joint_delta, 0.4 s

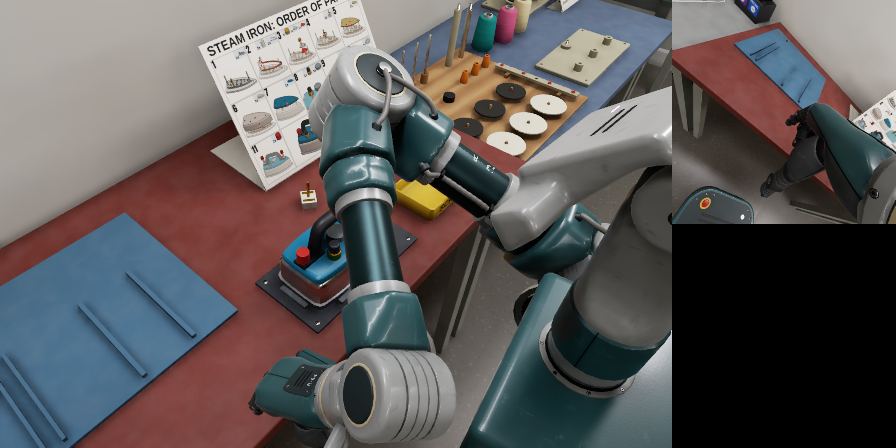R joints 117 -5 -84 127 -94 102 -49, 274 150 131, 0 0 -100, 100 0 0, 69, tips 15 -11 123, 15 101 125, 6 44 75, -10 40 68, -22 39 60. Torso joints 555. Base. Camera 113 308 707, 38 -57 -72, -83 -56 0

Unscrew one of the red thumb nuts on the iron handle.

R560585481542537444470476t500514501i500478500m500500500r500500499l500501499 T501 B500500500
